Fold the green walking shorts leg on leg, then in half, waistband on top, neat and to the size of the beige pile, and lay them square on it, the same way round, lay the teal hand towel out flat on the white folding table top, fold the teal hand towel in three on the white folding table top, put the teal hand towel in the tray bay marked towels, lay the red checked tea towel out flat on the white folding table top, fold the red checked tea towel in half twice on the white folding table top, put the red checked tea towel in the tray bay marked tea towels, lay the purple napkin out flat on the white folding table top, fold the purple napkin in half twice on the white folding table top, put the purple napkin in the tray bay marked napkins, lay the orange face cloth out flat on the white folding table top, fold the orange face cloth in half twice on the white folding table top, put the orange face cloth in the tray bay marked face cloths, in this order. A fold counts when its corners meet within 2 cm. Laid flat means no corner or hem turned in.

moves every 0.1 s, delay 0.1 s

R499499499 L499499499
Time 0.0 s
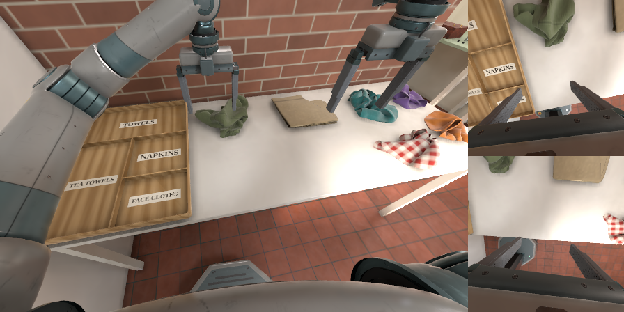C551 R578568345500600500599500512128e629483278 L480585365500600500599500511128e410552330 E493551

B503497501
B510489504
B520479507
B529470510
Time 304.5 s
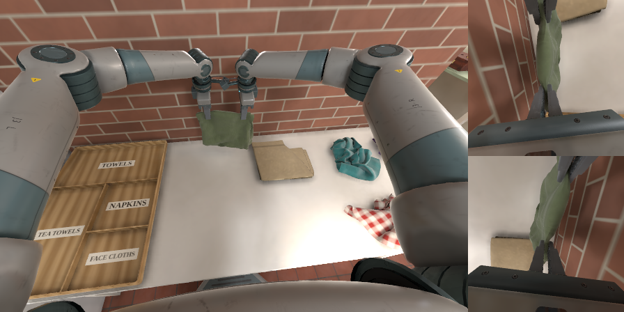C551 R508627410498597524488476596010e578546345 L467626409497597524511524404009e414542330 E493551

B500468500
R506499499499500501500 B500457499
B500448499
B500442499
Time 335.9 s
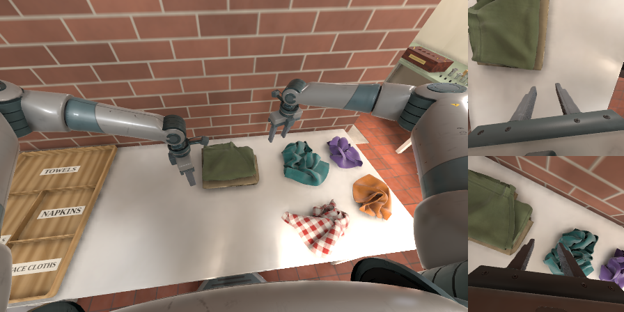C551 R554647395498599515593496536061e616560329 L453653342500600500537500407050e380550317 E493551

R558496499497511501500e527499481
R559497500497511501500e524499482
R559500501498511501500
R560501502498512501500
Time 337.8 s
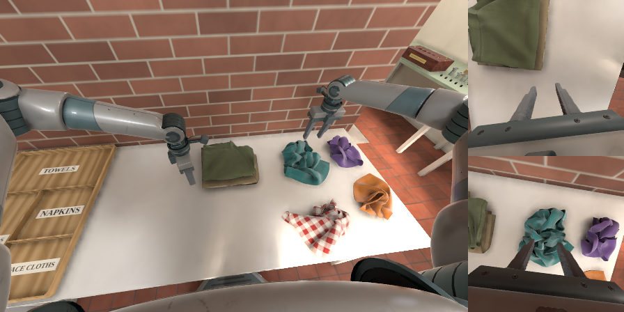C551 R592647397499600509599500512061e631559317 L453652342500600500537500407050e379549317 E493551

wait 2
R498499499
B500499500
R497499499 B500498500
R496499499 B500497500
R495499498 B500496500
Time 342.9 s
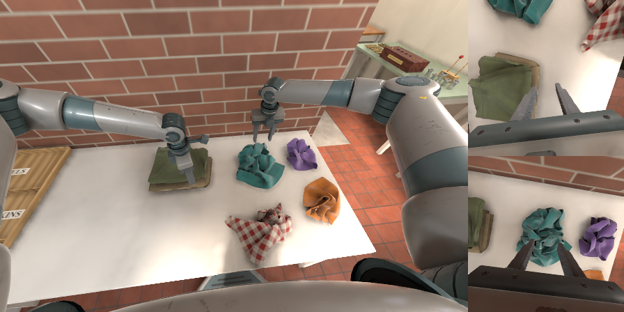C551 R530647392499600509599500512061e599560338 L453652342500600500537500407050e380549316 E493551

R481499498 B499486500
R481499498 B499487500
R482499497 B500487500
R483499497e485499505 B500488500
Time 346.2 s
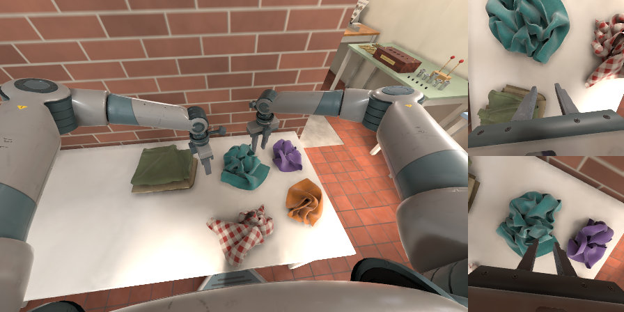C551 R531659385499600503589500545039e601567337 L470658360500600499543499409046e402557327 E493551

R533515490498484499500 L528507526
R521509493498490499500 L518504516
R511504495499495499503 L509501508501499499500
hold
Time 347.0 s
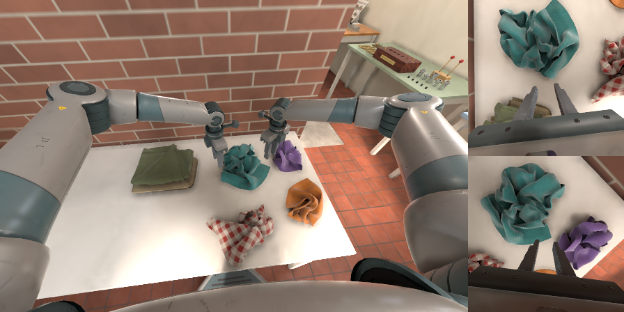C551 R542664382500600500580500560036e607568334 L479660369500600500545500411044e411559330 E493551

hold
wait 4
L498499499
hold
hold
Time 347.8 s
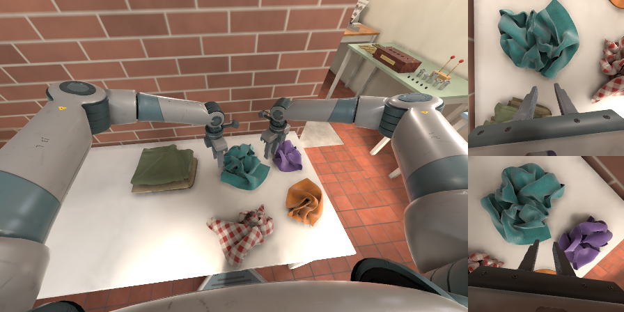C551 R542664382499600500580501560036e606568334 L479660369500600500545500411044e410559330 E493551

hold
hold
R499500498500496500500 L499500498500502500500
R499501498500490500500 L500501497500504500503
R499502497501484500500 L500502496501506500500
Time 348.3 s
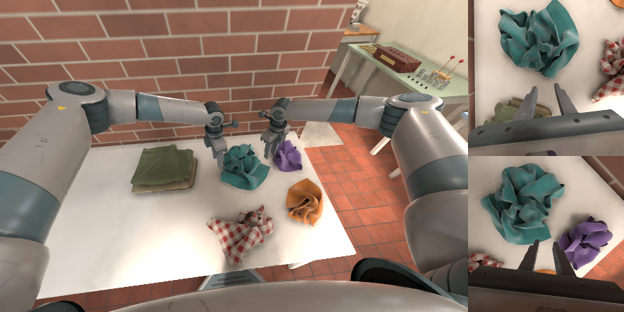C551 R542664382499600500580501560036e606568334 L479660369500600500545500411044e410559330 E493551

R499503497501479500500 L501503496501508500494
R499503497501477500500 L501503496501509500500
R499503497501475500500 L501503496501510500495
R499503498501475500500e496499502 L502503495501510500500
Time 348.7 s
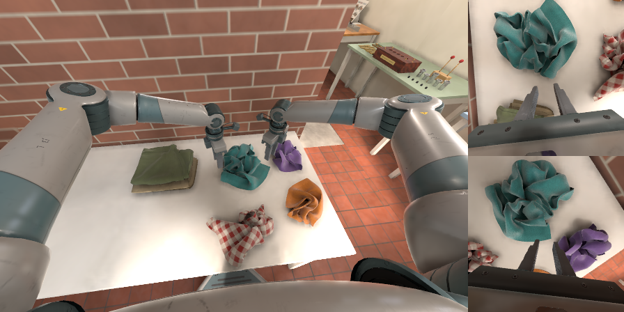C551 R542665381499600500566500575036e607568333 L479661368500600501538500407042e410560330 E493551

R499503498501474500500 L502504495501510500500
R499503499501474500500 L502505495501510500500
R499503498501475500500 L501505495501510500500
R500503498501475500500 L501505495501510500503
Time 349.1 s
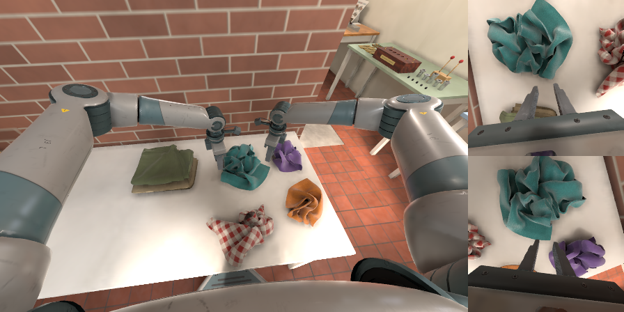C551 R541667381499600501540499592036e606569333 L480663367500600502526501403041e411561330 E493551

R500502499501475500500 L500504495501510500496
R501502499501474500500 L500504495500510500500
R500502499502474500500 L500504495500510500500
R500503498502475500500 L500505496501510500500
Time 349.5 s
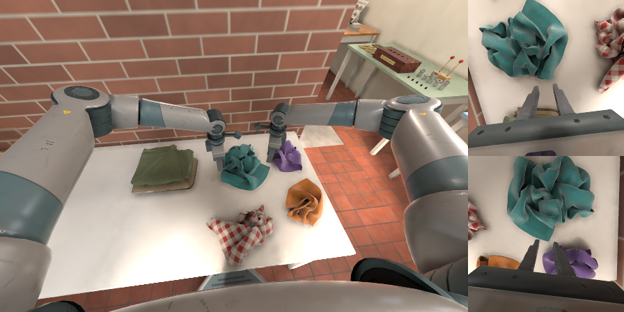C551 R542668381499600501517499599036e607569333 L480664366500600502517502401037e410562330 E493551

R499503498501475500500e497499502 L501505496501510500500
R499503498501475500500 L501505496501510500500
R499502498501475500500 L502504496501510500497
R500503497501475500500 L502504496501510500500e504501501
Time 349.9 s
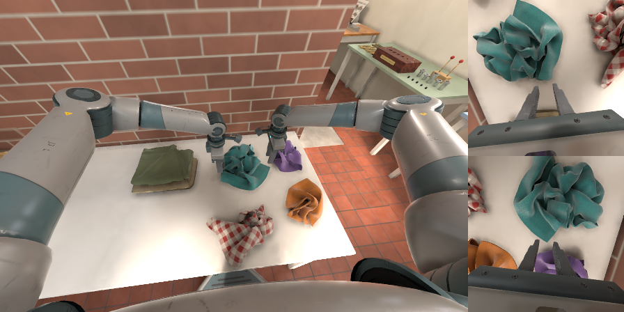C551 R542669381498600502489497599036e607569333 L481666365500600503506503400037e411563330 E493551

R500503497501475500500 L502504495501510500500
R499503498501474500500 L502504495501510500500
R499503498501474500500 L501504495501510500500
R499503498501474500500 L501504496501510500500
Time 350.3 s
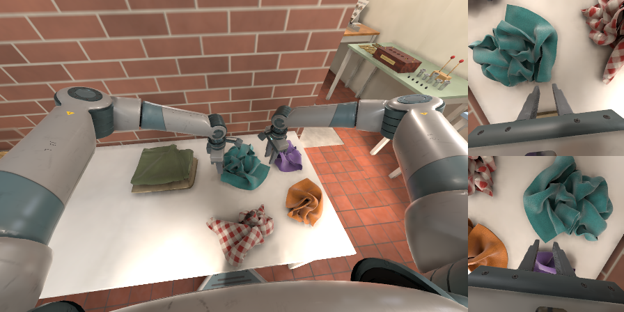C551 R542671380497600503459496591036e607569333 L482667364501600504494504400034e411563330 E493551

R499503498501475500500 L501504496501510500497
R499503498501475500500 L502505495500510500500
R500503498501475500500e497500502 L502505494500510500500
R500503498501475500500e496499502 L502505494500510500500
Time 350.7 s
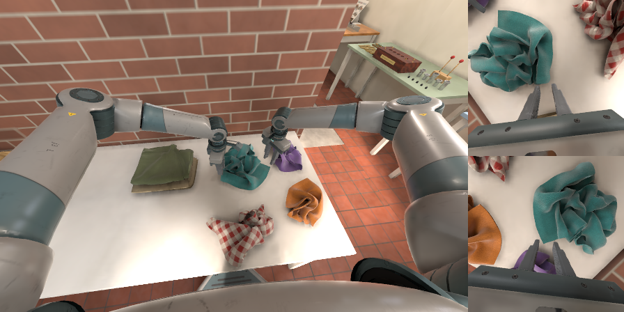C551 R542672380496600503436496577036e608569333 L483669362501600504483504402031e412564330 E493551

R499502499501475500503 L501505495501510500500
R499502498501475500500 L500505495501510500500
R499502498501475500496 L500505495501509500503
R499502498501478500500 L500504496501508500500
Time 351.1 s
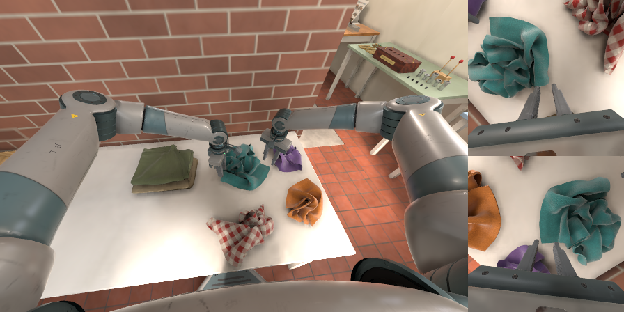C551 R542674380495600502418495556039e607569333 L483672361501600505472505404031e412565330 E493551

R500501498501483500500 L500503497501507500495
R500501498501489500500
hold
R499499499
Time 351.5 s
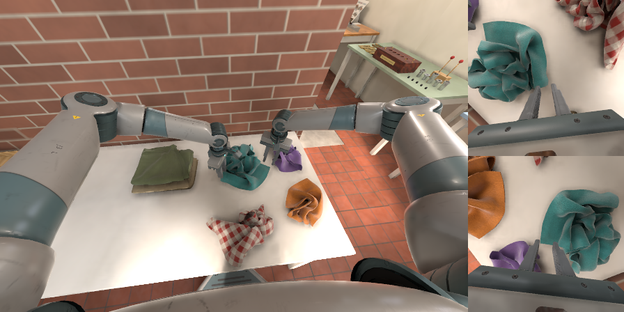C551 R542674380495600502409494541034e607570333 L483673361501600505466505406029e412565330 E493551

hold
hold
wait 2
R500508498 L501509498
R501518497500500500503 L502520498500500500503
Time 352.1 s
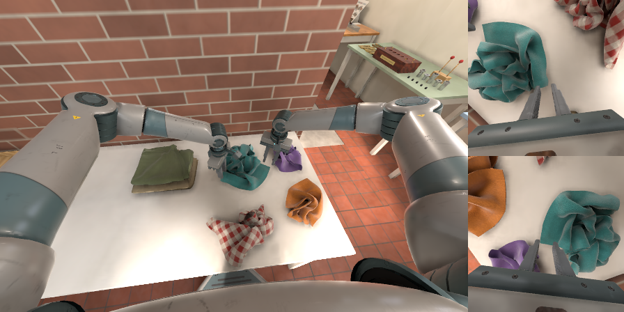C551 R542675380495600503408494539034e607570333 L483673361501600505465506406029e412565330 E493551

R502528496 L504532499
R502533497500500500496 L504537501500500500496
R501532499e489519502 L502536500e513526498
R500529500e488517502 L500531499e510522498
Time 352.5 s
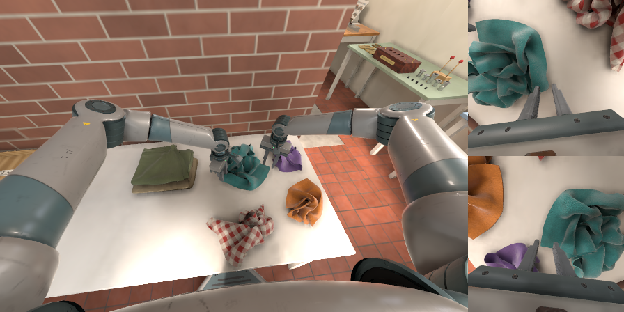C551 R542682379495600502408494540033e606574333 L484681361501600505465505406027e415572329 E493551

R500524500 L500525498e508517498
R500520498 L499520498
R500514498 L499515498
R500509499 L498511498
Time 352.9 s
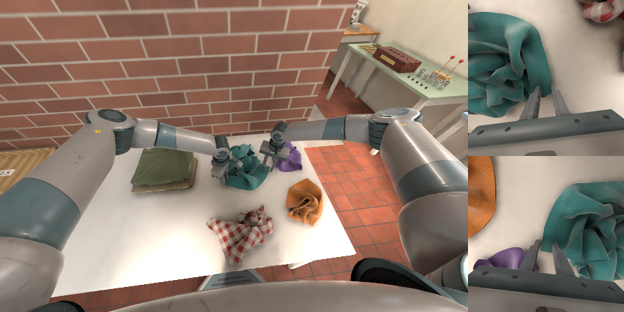C551 R543690379495600502408494539033e604578333 L485689361502600505465505406028e417577329 E493551

hold
hold
hold
R500502500500500500500 L497505497504500499504
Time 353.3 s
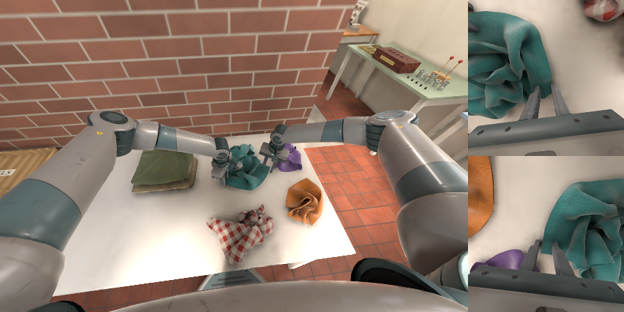C551 R543692380495600503408494539033e603580334 L485690362502600506465507406028e417578330 E493551

R500502500501500501495 L497502497510500497500
R499502500501500502500 L497502497514500495500
R498502500501500502493 L497502498515500495494
R497502501 L498502499511500496500
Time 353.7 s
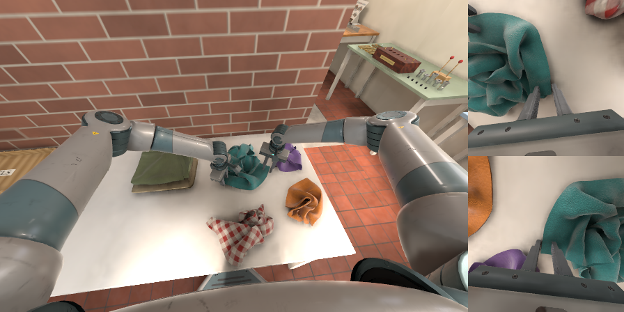C551 R542692380493600504408492539022e604580333 L485690361506598517465518408032e412578328 E493551

R496502501500500501493 L499502499506500497494
R495502501500500501500 L500502501
R494502501501500502492 L500501502501500500492
R495502500501500502500 L501501503
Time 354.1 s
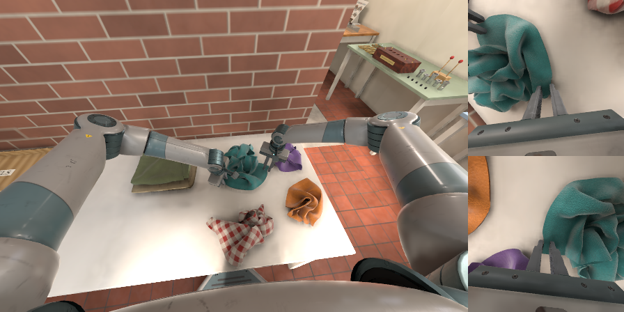C551 R541692381491600504409490539012e604580333 L485690362509596525466526410013e410579327 E493551

R495503500501500503496 L501501503500500501495
R495502500501500503500 L501500504
R495503500501500503495 L502500505499500500495
R495503500501500502495 L502499505
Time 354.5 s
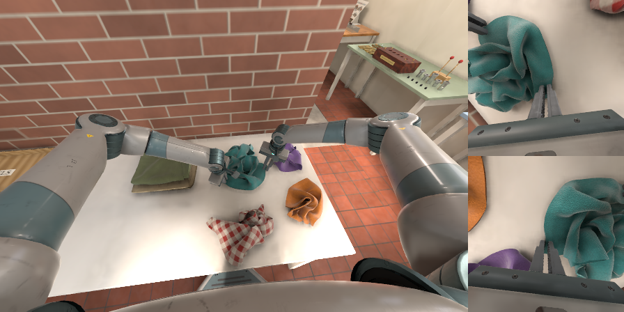C551 R540691382488599505409487539007e605580332 L485690363509596525466526410000e411578328 E493551

R495504499 L501500505
hold
L500500502
hold
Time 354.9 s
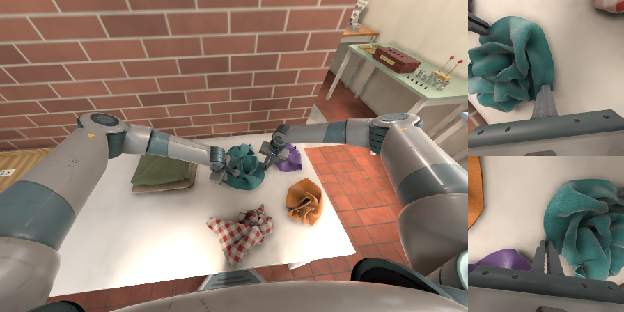C551 R539691382487599506409485539007e605581332 L486690364509597524466526410000e411578328 E493551

hold
R499500498499500499503 L498500499
R499496498499500497518 L497501497
R498494501498500496500 L494502492498501501500
R495491505498500494509 L492503487496502502500e500496501
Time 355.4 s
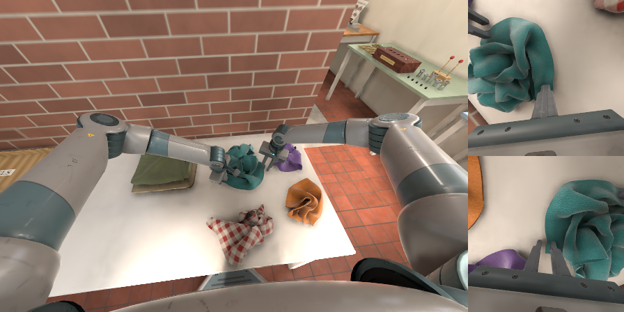C551 R539691381488599505409486539025e605581332 L486690364509597524466526410000e411578327 E493551

R494493505498500494500 L489503482493504503500
R493497505498500495500 L489503480492505504500
R495502504 L488502479492506504500
R497506502499500498500 L489502479492506503500
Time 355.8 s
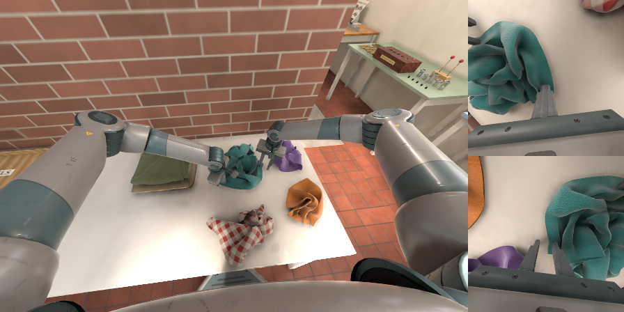C551 R538689383493600503408493539034e600579334 L484690360507598519462520410000e411576327 E493551

R498509500 L490502482493505503500
R499509499 L491502486495504502500
L493502490
L495502494498501501500
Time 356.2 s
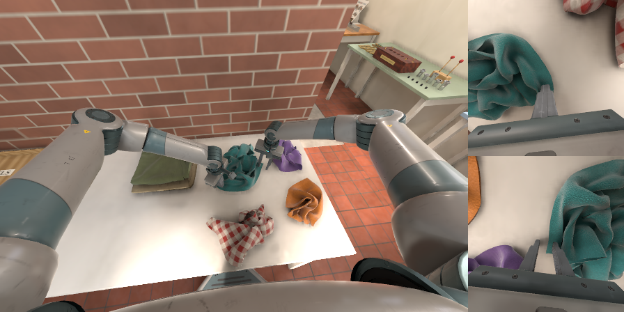C551 R537691384494600502408494540033e598581335 L481691354505599511456513411000e410575328 E493551

hold
R500505498 L498502498
hold
hold
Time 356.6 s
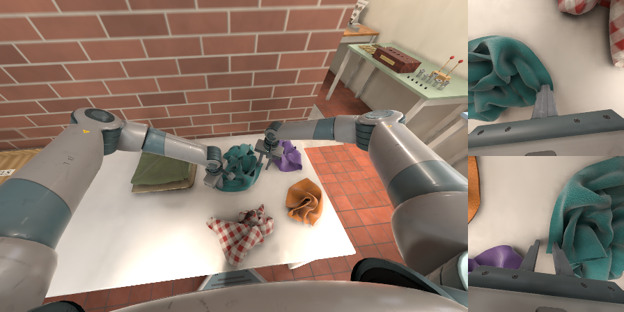C551 R537691384494600503408493539033e598581336 L480691354505599511456512411000e410575328 E493551

L499497498
L499493497499500500509
L497490496
L495490493499500501528
L490492485499500501500
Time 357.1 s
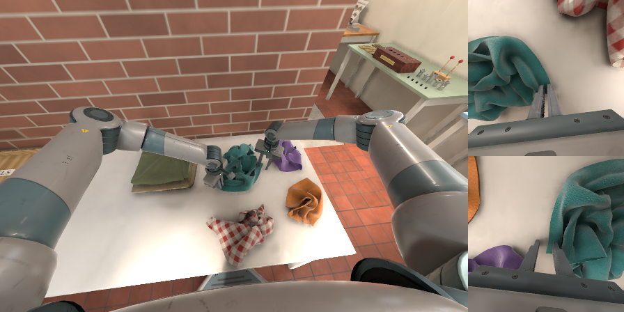C551 R537691384494600503408493539033e598581335 L480689353505599510456511411008e409574328 E493551

L486496477499500501507
L487501479
L490506485499500500500e494502498
L495509493499500500500
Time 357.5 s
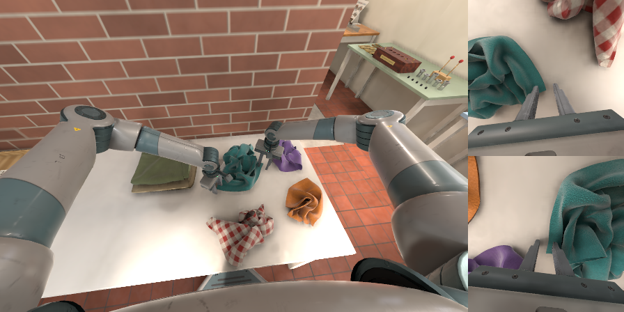C551 R537691384494600503408493539033e598581335 L477688348504600509456510411038e405573327 E493551

L498511497
hold
L499505499
hold
